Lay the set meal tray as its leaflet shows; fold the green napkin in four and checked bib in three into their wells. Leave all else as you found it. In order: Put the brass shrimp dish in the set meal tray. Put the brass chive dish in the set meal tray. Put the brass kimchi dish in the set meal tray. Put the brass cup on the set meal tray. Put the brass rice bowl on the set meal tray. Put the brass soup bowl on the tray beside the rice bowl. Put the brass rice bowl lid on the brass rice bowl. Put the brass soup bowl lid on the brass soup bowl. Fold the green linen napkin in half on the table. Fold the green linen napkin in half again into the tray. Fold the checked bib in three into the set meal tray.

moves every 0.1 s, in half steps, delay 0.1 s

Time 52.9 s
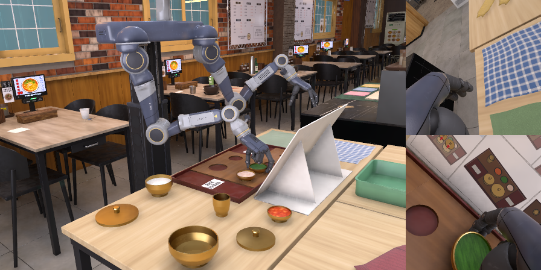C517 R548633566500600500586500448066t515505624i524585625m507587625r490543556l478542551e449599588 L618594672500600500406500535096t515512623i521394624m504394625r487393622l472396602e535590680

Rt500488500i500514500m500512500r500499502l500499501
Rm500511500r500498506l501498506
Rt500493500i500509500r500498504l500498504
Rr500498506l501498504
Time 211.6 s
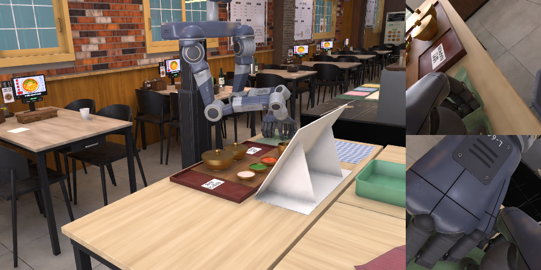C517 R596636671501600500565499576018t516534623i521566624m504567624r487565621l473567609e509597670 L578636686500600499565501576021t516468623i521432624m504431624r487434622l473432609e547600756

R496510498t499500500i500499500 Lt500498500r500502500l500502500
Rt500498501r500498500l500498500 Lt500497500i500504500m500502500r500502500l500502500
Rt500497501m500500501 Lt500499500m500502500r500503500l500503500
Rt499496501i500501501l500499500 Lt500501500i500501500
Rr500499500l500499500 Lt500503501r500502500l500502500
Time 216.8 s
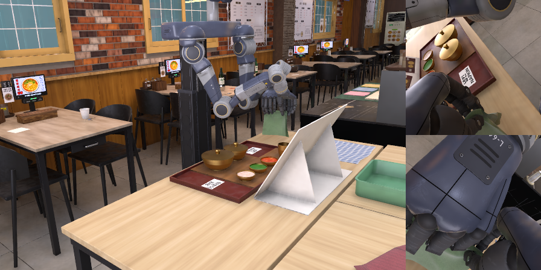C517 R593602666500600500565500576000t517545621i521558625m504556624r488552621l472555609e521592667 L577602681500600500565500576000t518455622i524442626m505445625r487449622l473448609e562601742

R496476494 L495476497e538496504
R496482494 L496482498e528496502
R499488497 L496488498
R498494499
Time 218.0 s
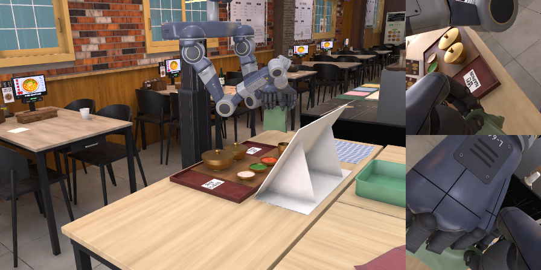C517 R593597664499600500565500576000t517545621i521559625m504556624r488552621l472555609e523591667 L576597680500600500565500576000t518455622i524442626m505445625r487449622l473448609e568600742

hold
hold
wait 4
R493500492 L492500494
R486500483 L484500486
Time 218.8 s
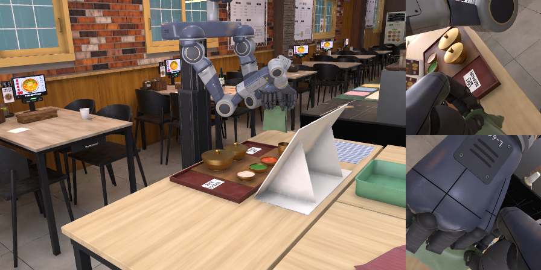C517 R593597664500600500565500576000t517545621i521559625m504556624r488552621l472555609e523591666 L576597680500600500565500576000t518455622i524442626m505445625r487449622l473448609e569600742

R480502476 L478498477
R475502469 L472498470
R469502462e491504496 L467500463
R467502461e491504496 L463502461
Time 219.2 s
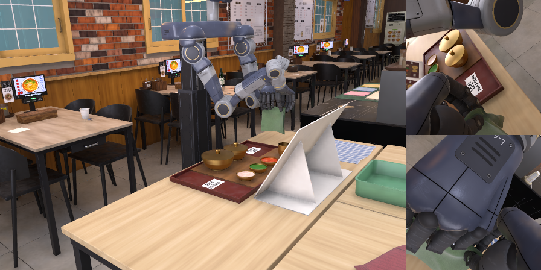C517 R588597659500600500565500576000t517545621i521559625m504556624r488552621l472555609e521592665 L572597674500600500565500576000t518455622i524442626m505445625r487449622l473448609e570599740

R465504462e491506491 L465504462
R466504460e490506484 L465502462
R468502459e481508469 L465500462
R466502458e471508454 L463500461
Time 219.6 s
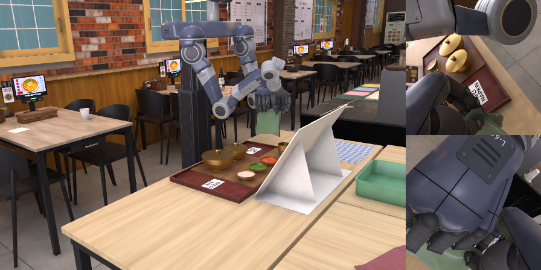C517 R581598650500600500565500576000t517545621i521559625m504556624r488552621l472555609e518593661 L565598665500600500565500576000t518455622i524442626m505445625r487449622l473448609e573598736

R464504459e466510449 L463502461
R463504461e463508452 L463502461
R465504462e464506455 L463502461
R465504462e463502457 L465502462
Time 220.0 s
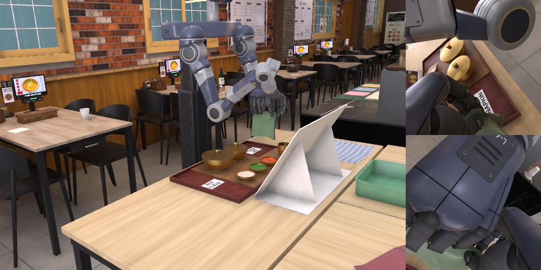C517 R574599641500600500565500576000t517545621i521558625m504556624r488552621l472555609e510595651 L557598657500600500565500576000t518455622i524442626m505445625r487449622l473448609e575597731

R465504462e464502459 L464502464
R465502462e465500462 L463502465
R467504463e465498466 L464504464
R468504463e468496470 L463504461
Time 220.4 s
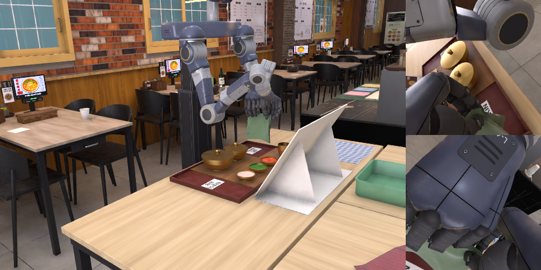C517 R566600633500600500565500576000t517545621i521559625m504556624r488552621l472555609e503595643 L550599648500600500565500576000t518455622i524442626m505445625r487449622l473448609e576594725

R468504463e468496470 L462504463
R466502464e467496472 L462504463
R467502463e467494472 L465504462
R469504462e470492473 L465502462
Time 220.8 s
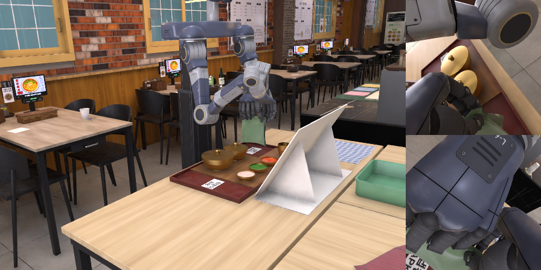C517 R559600624500600500565500576000t517545621i521558625m504556624r488552621l472555609e496594637 L542600640500600500565500576000t518455622i524442626m505445625r487449622l473448609e577592718

R468506463e471494478 L464504464
R468508465e471494482 L464506464
R469510466e473494483 L464508464
R471510467e474494484 L464508464
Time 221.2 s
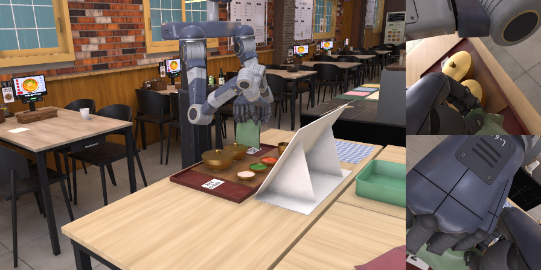C517 R552602616500600500565500576000t517545621i521558625m504556624r488552621l472555609e489593633 L535601631500600500565500576000t518455622i524442626m505445625r487449622l473448609e576588711

R474512470e474494486 L468512470
R478514477e475494488 L476514476
R485512484e477494492 L481512485
R491510491e485496493 L486510492
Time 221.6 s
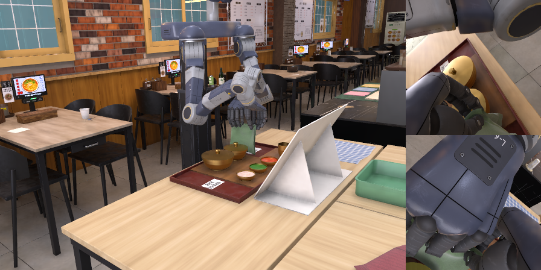C517 R547605610500600500565500576000t517545621i521558625m504556624r488552621l472555609e484592631 L530605625500600500565500576000t518455622i524442626m505445625r487449622l473448609e574586706

R495506497e493498497 L493506497
hold
hold
hold
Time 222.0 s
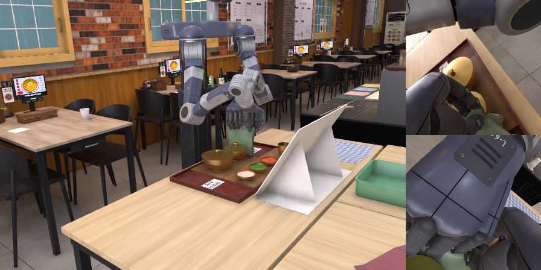C517 R546606609500600500565500576000t517545621i521558625m504556624r488552621l472555609e483592631 L528606623500600500565500576000t518455622i524442626m505445625r487449622l473448609e574586706

hold
hold
hold
L498498504
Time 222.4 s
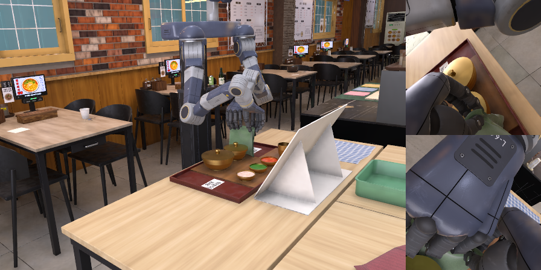C517 R546606609500600500565500576000t517545621i521558625m504556624r488552621l472555609e483592631 L528606623500600500565500576000t518455622i524442626m505445625r487449622l473448609e574586706

hold
hold
hold
hold
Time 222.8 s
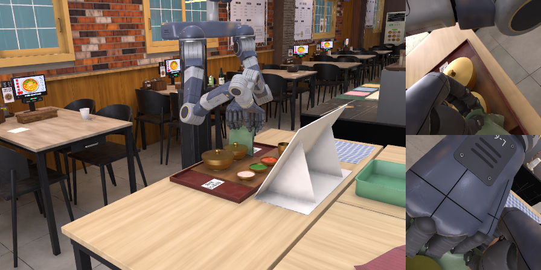C517 R546606609500600500565500576000t517545621i521558625m504556624r488552621l472555609e483592631 L528606623500600500565500576000t518455622i524442626m505445625r487449622l473448609e574586706

hold
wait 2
R501504503 L498504504
R501508503e492498498 L498510504
R503514503e488498497 L500514504
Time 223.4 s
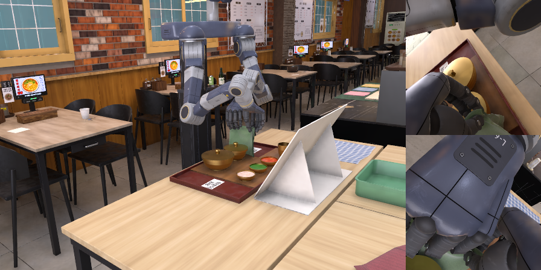C517 R546607609500600500565500576000t517545621i521558625m504556624r488552621l472555609e482592631 L528606623500600500565500576000t518455622i524442626m505445625r487449622l473448609e574587707

R504516506e489500499 L504516506
R509512513e493500501 L509516513
R514506517e496500500 L513510519
R517504521e496500498 L514506522
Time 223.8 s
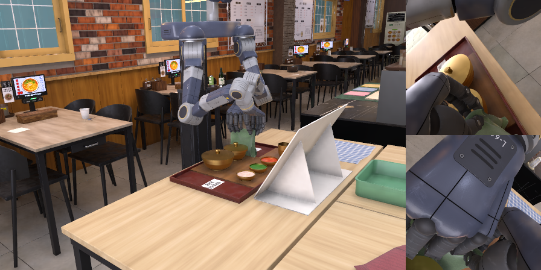C517 R547610610500600500565500576000t517545621i521558625m504556624r488552621l472555609e480592631 L530610625500600500565500576000t518455622i524442626m505445625r487449622l473448609e574589710

R516502523e496500498 L516504523
R515502520 L516504523
R515502520 L517504521
R515504520 L517504521
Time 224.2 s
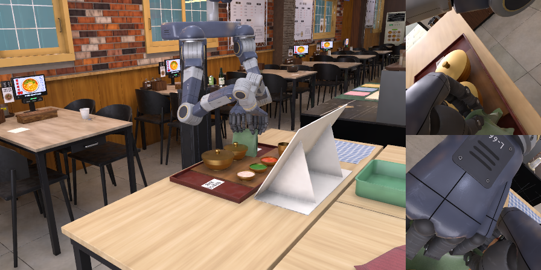C517 R551611615500600500565500576000t517545621i521558625m504556624r488552621l472555609e481592631 L533611629500600499565500576000t518455622i524442626m505445625r487449622l473448609e574591714

R515504520 L517504521
R515506520 L515506520499500502500
R515510520497500501500 L513510519
R514512517497500503500 L513512519497500501500
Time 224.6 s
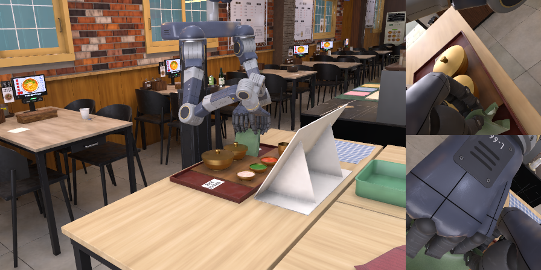C517 R554613618499600500565500576000t517545621i521558625m504556624r488552621l472555609e482593633 L537612633499600499565501576000t518455622i524442626m505445625r487449622l473448609e574593719

R512512517497500503500 L511514518497500503500
R513514515497500503500 L510516516497500503500
R513514515495500502500 L510516516497500503500
R512516517495500502500 L510516516497500503500
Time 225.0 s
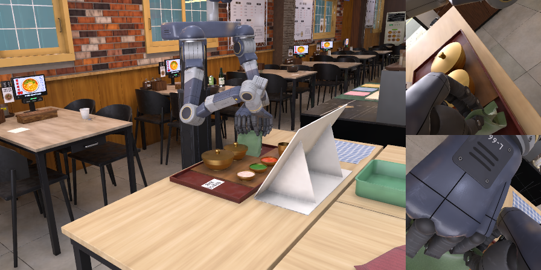C517 R557616621497600497565504576000t517545621i521558625m504556624r488552621l472555609e483593634 L539616636497600497565504576000t518455622i524442626m505445625r487449622l473448609e572596726

R512516517497500503500 L510516516497500503500
R512516517497500503500 L511518518497500503500
R510516516497500503500 L511518518497500503500
R510516516497500503500 L510516518497500503500
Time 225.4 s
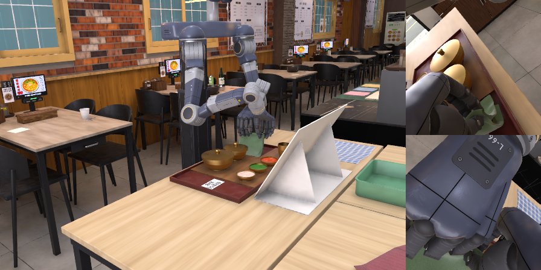C517 R559620625495600494565508576000t517545621i521558625m504556624r488552621l472555609e484594635 L542620639495600494565508576000t518455622i524442626m505445625r487449622l473448609e570598732

R511516514497502503500 L510514516497500503500
R512516517497500503500 L510516516497500503500
R512514517495500502500 L510518516497500503500
R511514514495500502500 L510518518497500503500
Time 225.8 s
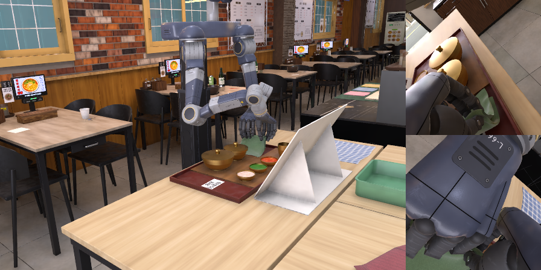C517 R562623628492599492565511576000t517545621i521558625m504556624r488552621l472555609e485595636 L544623642493599491565511576000t518455622i524442626m505445625r487449622l473448609e566600737

R511514514497500503500 L510516518497500503500
R513514515497500503500 L510514516497500503500
R512514512497500503500 L510514516497500503500
R510514511497500503500 L509514515497500503500
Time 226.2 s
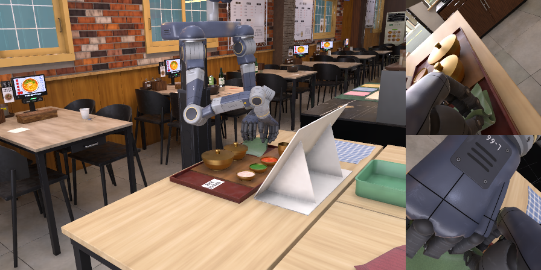C517 R564627630490599489564515575000t517545621i521558625m504556624r488552621l472555609e487595636 L547627645491599488564515575000t518455622i524442626m505445625r487449622l473448609e563601742

R508512510 L508512512497500503500
R507508510497500501500 L506510511
R506506507 L503506508
L500504504500502500500
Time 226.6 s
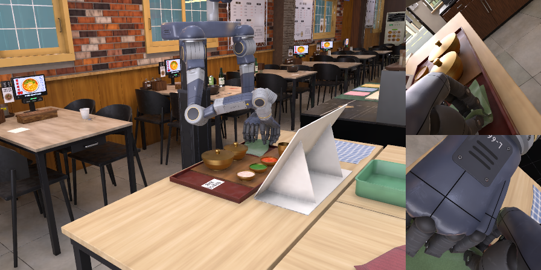C517 R566629632489598487564517575000t517545621i521558625m504556624r488552621l472555609e488595637 L549629647489598486564518575000t518455622i524442626m505445625r487449622l473448609e561601744

L498502504
hold
hold
R498500499 L497500503
R495500497 L496500500
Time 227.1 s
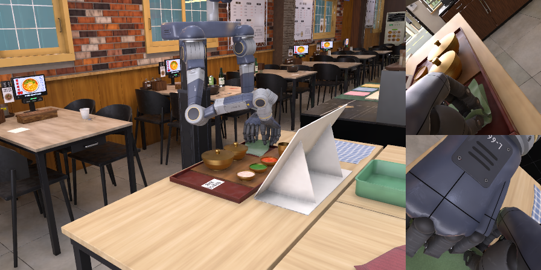C517 R566630632489598487564517575000t517545621i521558625m504556624r488552621l472555609e488595637 L549630647489598486564518575000t518455622i524442626m505445625r487449622l473448609e561601744

R493502497 L492504498
R493504497 L490504498
R495502497 L490504498
R495500497 L492502498
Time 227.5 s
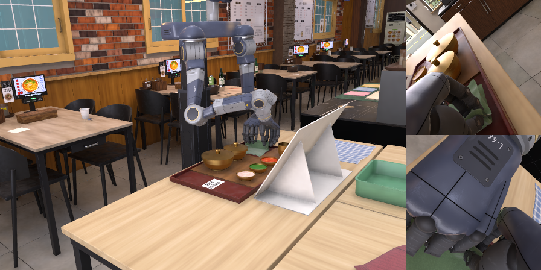C517 R565631631489598487564517575000t517545621i521558625m504556624r488552621l472555609e487595638 L548631646489598486564518575000t518455622i524442626m505445625r487449622l473448609e561601744

R496500498
hold
hold
R501498503t502521490i499483494 L498498504
R503496503t500511495i499490496m500499499r500505501l500504501 Lt500487494i497511495m500501498r500495500l499495501
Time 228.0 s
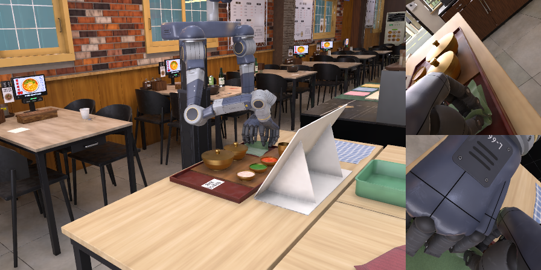C517 R565631631489598487564517575000t517545621i521558625m504556624r488552621l472555609e487595638 L548631646489598486564518575000t518455622i524442626m505445625r487449622l473448609e561601744

R504494506t499493501i500503499m500508500r500509500l499512501 L501496507t498507500i498498499m499491500r500486501l499488501
R504494506t498480503i500512500m500515501r500513500l500516500e500496491 L503494508t497521502i498488499m499486500r500482500l499482501
R504494506t498477503i500514500m500515501l500511500 L503492508t498524503i499486500m500485501r501488499l500485500
R505492509i500511501m500509501r500510500l501508499 L506492507r500491499l500490499
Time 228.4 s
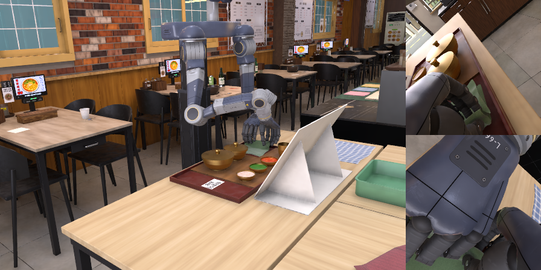C517 R566630632489598487564517575024t516529624i521568625m504569625r488564621l472569610e487595636 L548630647489598486564518574023t515471624i521433625m504433625r487433622l472431610e560601745

R507490510t499493500i500504500r500508500l501505499 L507490508t500507500i499496500m500496500l501495499
R507488510 L508488510t500501500
R507484510l500502500 L508484512i500501500
R507480510 L508480510
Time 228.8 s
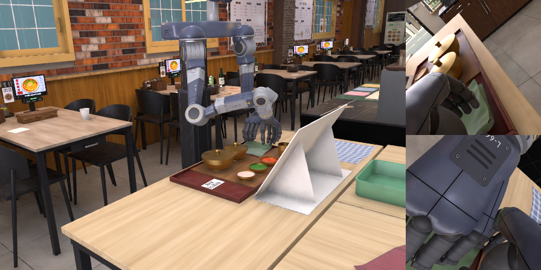C517 R567627634489598487564517575034t515522624i521572625m504572625r487572621l473574609e488594635 L550627649489598486564518574034t515478624i521429625m504429625r487428622l473426609e560601745

R507476510 L505476509
R505472509 L504474506
R504474506 L504476506
R503480503 L502480505
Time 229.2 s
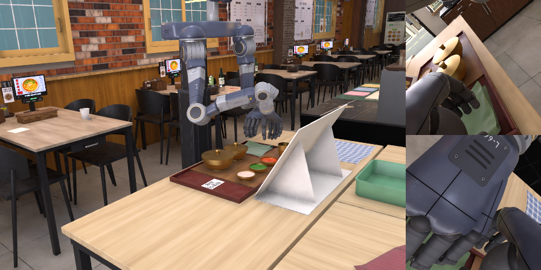C517 R569622635489598487564517575035t515522624i521572625m504572625r487572621l472574609e490593633 L551622650489598486564518574034t515478624i521429625m504429625r487428622l473426609e560601745

R501490503 L500488504
hold
hold
hold
R505492498501506498500t500493500i500507500m500507500r500507500l500507500 L509496513500498500500t500507500i500493500m500493500r500493500l500493500
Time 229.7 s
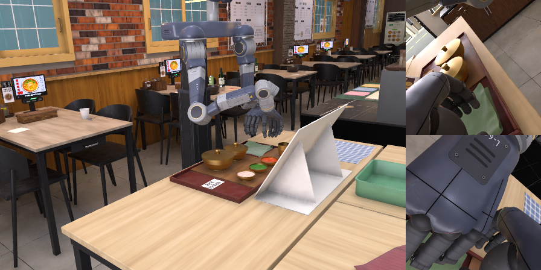C517 R569621635489599487564517575035t515522624i521572625m504572625r487572621l472574609e491593632 L551621651489598487564518575034t515478624i521429625m504429625r487428622l473426609e560601745

R514484493502510496500 L522492528503496499500
R524478491504514495500 L533488544503496497500
R528474491507518494500 L541484554504496495500
R529474489506522492500 L548484559506494496500
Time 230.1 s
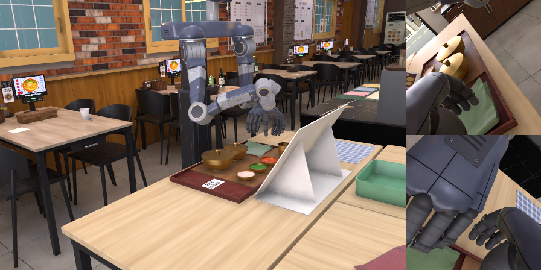C517 R573617634490599491571514569048t514516624i521578625m504579625r487579621l472581609e493591631 L557619658490599488563515576047t515484625i521422625m504422625r487422622l473420609e556601748

R532478488506524492500 L553484562506492496500
R535484492503524495500 L557484563506490496500
R535492492502526496500 L560484561506488496500
R534496493502526496500 L569488542506482496500
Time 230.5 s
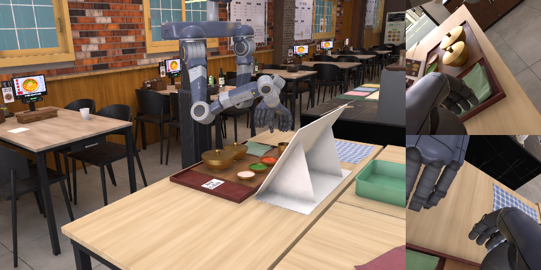C517 R581613631494600495583508556048t515515624i521579625m504579625r487579621l472581609e496590630 L569616671494599491557511581048t515485624i521422625m504422625r487421622l473420609e551601750

R535496496500526496500 L575494523505474498500
R535498496500526496500 L577498514505470498500
R533498495500526496500 L576498511505468498500
R533498495502526496500 L573496509504468500500
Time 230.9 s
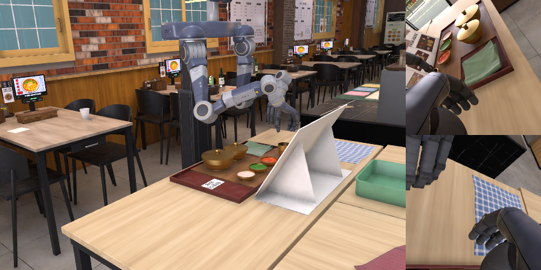C517 R588613630495600497592505538048t515515624i521579625m504579625r487579621l472581609e499590630 L585614676497600494541507591048t515485624i521422625m504422625r487421622l473420609e554601748

R533496495502526496500 L572494507503470499500
R534496498500526496500 L572496507503470497500
R534498498500526496500 L571498508503470497500
R533498495500526496500 L571496508503470497500
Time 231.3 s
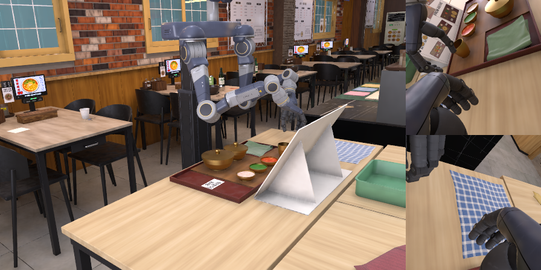C517 R596613629497600499598503519048t515515624i521579625m504579625r487579621l472581609e502590631 L602614677498600496518504598048t515485624i521422625m504422625r487421622l473420609e560601745

R533498495500526496500 L571496508503470499500
R533502491502526496500 L570496506503470499500
R533508486501526498500e519490493 L572498502503468497500
R532512484498526499500 L569502488503468499500
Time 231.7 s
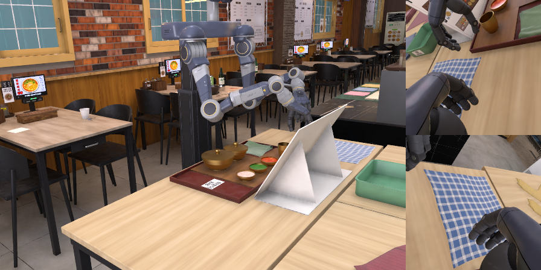C517 R604613627500600500600500499048t515515624i521579625m504579625r487579621l472581609e507588630 L618613679499600498495502600048t515485624i521422625m504422625r487421622l473420609e567600743

R532512484498526499500 L566508475503470499500
R531514481501526498500 L566512466501470498500
R532514479501526498500 L567514460499470497500e540488485
R531514481498526499500 L564516457500470500500
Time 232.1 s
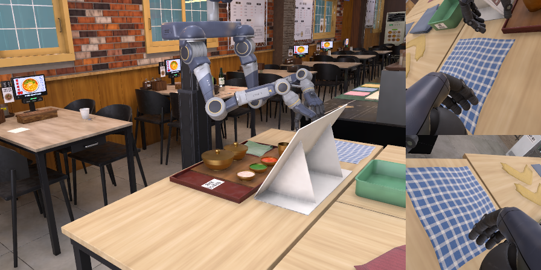C517 R611617623500600501598500479048t515515624i521579625m504579625r487579621l472581609e512586630 L633616673499600500472500596048t515485624i521422625m504422625r487421622l473420609e575598739

R533514482498526499500 L564518457500468500500
R533514482500526500500 L562518456499468497500
R531516481500526500500 L562518456499470497500
R528528482498524499500 L558526454499470497500
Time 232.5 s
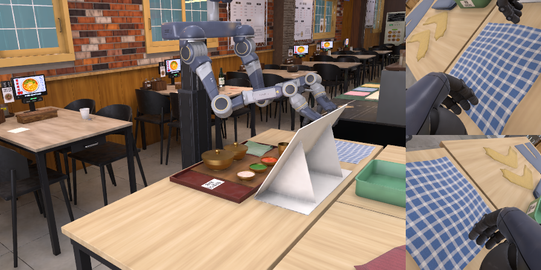C517 R619620619499600500592501460048t515515624i521579625m504579625r487579621l472581609e519583631 L648620663499600500450500587048t515485624i521422625m504422625r487421622l473420609e584594733

R527540484498522499500 L552534458499472497500
R518546489498516499500 L535546472500480500500
R509546495498510499500 L518552484500488500500
R503538499 L503546493499494497500
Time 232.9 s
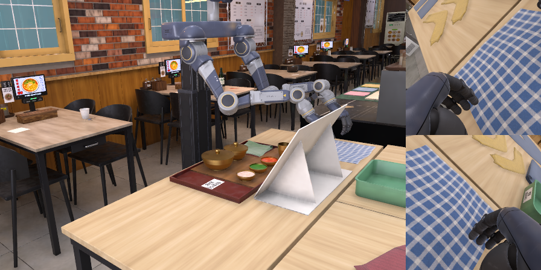C517 R624629616499600500585501448048t515515624i521579625m504579625r487579621l472581609e524581634 L658629656499600500436499576048t515485624i521422625m504422625r487421622l473420609e588591728

R500528500501502498500 L495532496
R498514499 L495518497
R498504499
L497500501500498500500
